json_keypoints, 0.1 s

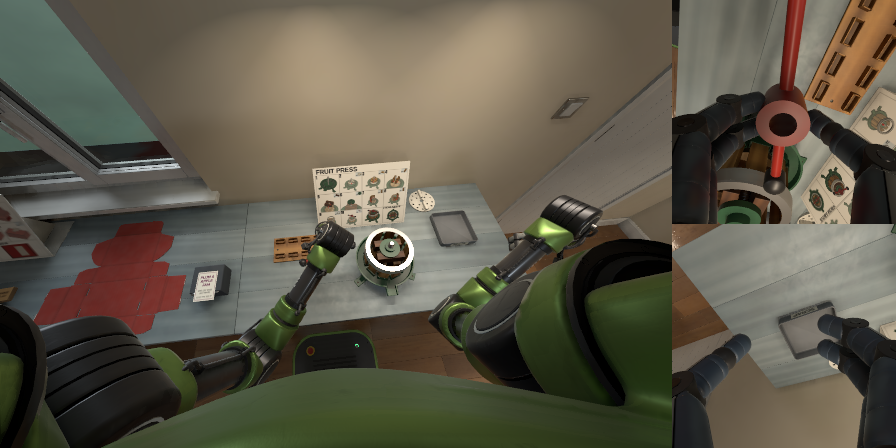R 337 -628 312, 17 -4 -98, 27 96 1, 55, tips 0 -37 145, 12 36 147, -12 36 147. L 428 -14 214, 0 0 -100, 96 28 0, 31, tips 0 25 144, 12 -23 147, -12 -22 146. Base. Head -6 59. Camera 101 -9 950, 51 -5 -86, -10 -99 0
{"right": {"points": [316.2, -622.5, 430.0, 326.8, -663.8, 311.8, 347.3, -591.6, 312.2], "thumb": [0.0, -36.6, 145.5], "index": [11.5, 35.6, 146.8], "middle": [-11.5, 35.6, 146.8]}, "left": {"points": [428.5, -13.4, 333.9, 452.7, -6.6, 213.8, 404.0, -20.7, 213.9], "thumb": [0.0, 25.0, 144.3], "index": [11.5, -23.1, 146.6], "middle": [-11.5, -22.3, 146.3]}, "base": [0.0, 0.0, 0.000], "head": [-0.101, 1.029]}

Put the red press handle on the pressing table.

{"right": {"points": [316.0, -622.7, 430.0, 326.6, -664.2, 311.7, 347.1, -591.9, 312.1], "thumb": [0.0, -36.5, 145.7], "index": [11.5, 35.9, 146.8], "middle": [-11.5, 35.9, 146.8]}, "left": {"points": [425.7, 53.9, 311.8, 443.0, 59.4, 191.8, 408.4, 49.4, 191.8], "thumb": [0.0, 0.3, 134.4], "index": [11.5, -2.9, 139.5], "middle": [-11.5, -4.1, 140.0]}, "base": [0.0, -0.1, 0.000]}
